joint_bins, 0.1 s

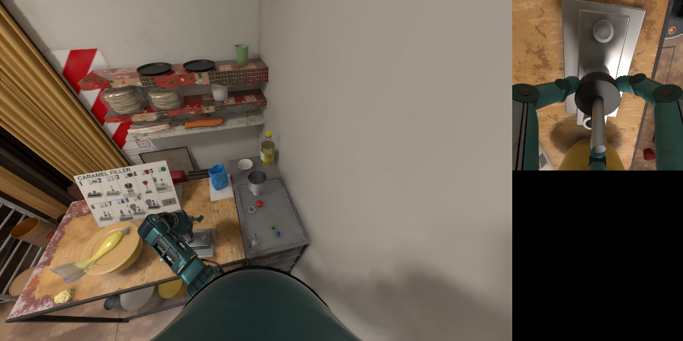R joints -52 23 80 -37 -88 -113, 409 317 965, -1 1 -100, -95 32 1, 47, tips 0 -32 151, 28 16 151, -27 16 151. Torso joints 840. Base. Head 0 48. Camera 109 0 1733, 67 0 -74, 0 -100 0

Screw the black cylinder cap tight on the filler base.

128 139 109 127 107 164 56 128 128 128 128 128 129 128 128 128 128 128 128 128 128 128
